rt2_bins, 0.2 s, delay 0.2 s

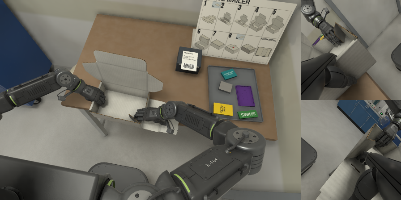R 394 -177 801, 0 0 -100, 0 100 0, 81, tips 13 -31 89, 17 109 90, 3 111 90, -10 111 87, -26 104 71. L 440 96 819, 1 -1 -100, 11 99 -1, 6, tips 14 -41 104, 18 -59 104, 4 -61 104, -10 -59 102, -23 -61 92. Base. Camera 124 -215 1652, 41 6 -91, 17 -98 1

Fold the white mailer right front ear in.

0 127 128 128 128 128 128 0 128 128 128 128 128 128 128 128 128 128 128 128 128 128 128 128 128 128 128 128 128 255 128 128 128 128 128 128 128 128 128 128 128 128 128 128 128 128 128 128
